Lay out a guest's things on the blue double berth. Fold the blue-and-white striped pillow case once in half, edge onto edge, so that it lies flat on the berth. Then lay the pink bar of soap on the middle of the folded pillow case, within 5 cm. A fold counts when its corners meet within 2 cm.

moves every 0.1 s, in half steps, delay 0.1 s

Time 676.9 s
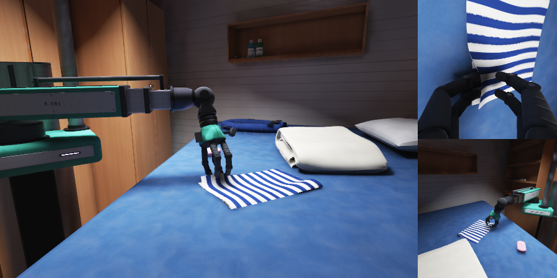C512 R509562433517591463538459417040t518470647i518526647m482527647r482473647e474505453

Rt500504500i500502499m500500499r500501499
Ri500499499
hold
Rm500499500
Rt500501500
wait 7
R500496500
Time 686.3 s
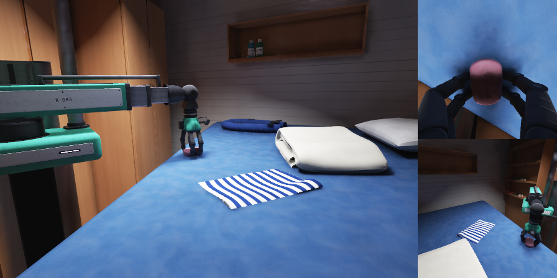C512 R483565513500600500548500412053t518464647i518534647m482533647r482466647e461503501

Rt500505499i500492498m500491498r500508498
Rt500509498i500485497m500484497r500515497
Rt500513497i500482495m500481495r500519495
Ri500483496m500482496r500518496
hold
Rm500484496
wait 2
R500494500
R500482500e500482498
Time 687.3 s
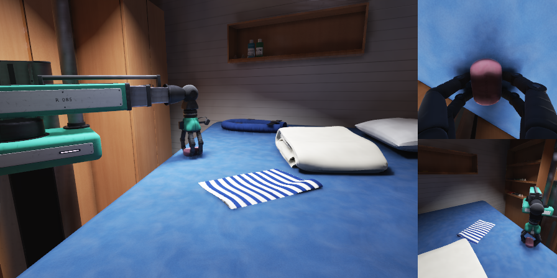C512 R483565513500600500548500412049t518466646i518531646m482531646r482467646e461503501

R500466500e500468498
R500456500e500458498
R500456500e500458498
R500470500e500470498
R500488500
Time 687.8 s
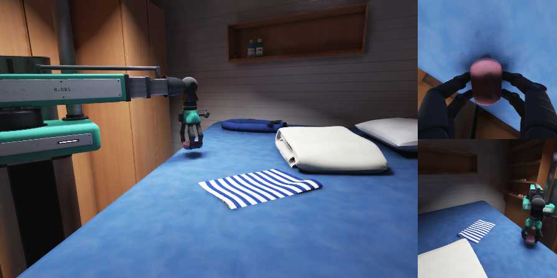C512 R483556513500600500548500412049t518466646i518531646m482531646r482467646e462495501

hold
hold
hold
R502500496
R516500475
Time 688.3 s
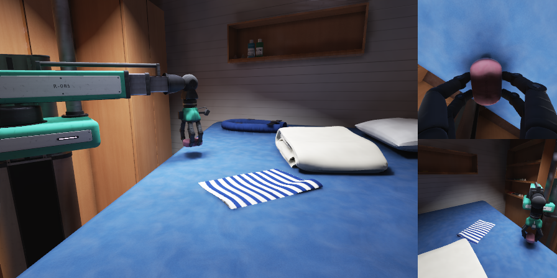C512 R483555513500600500548500412049t518466646i518531646m482531646r482467646e462493501

R532500449
R546500426
R555500409
R558500403
R560500403
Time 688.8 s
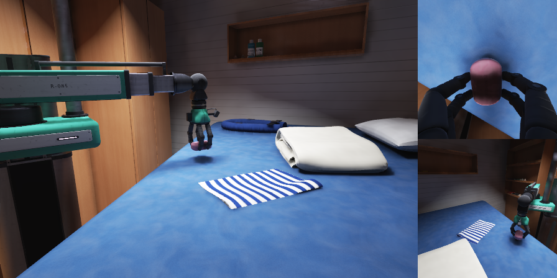C512 R495555495500600500548500412049t518466646i518531646m482531646r482467646e470493488

R560500403
R560500403
R560500403
R560500403
R558500403
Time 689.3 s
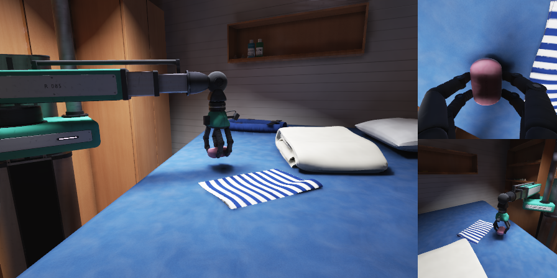C512 R513555464500600500548500412049t518466646i518531646m482531646r482467646e489493460

R559500405
R559500405
R560500403
R560500403
R557500407
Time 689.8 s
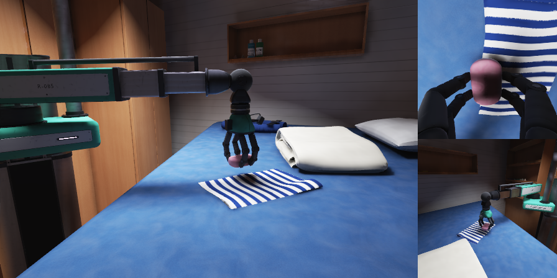C512 R528555440500600500548500412049t518466646i518531646m482531646r482467646e502493442

R546500426
R532500447
R516500473
hold
hold
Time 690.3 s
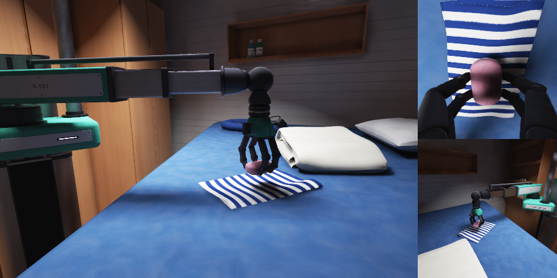C512 R538555424500600500548500412049t518466646i518531646m482531646r482467646e513493426

hold
hold
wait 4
R500504502
R500518502e502518500
R500534500e502534498
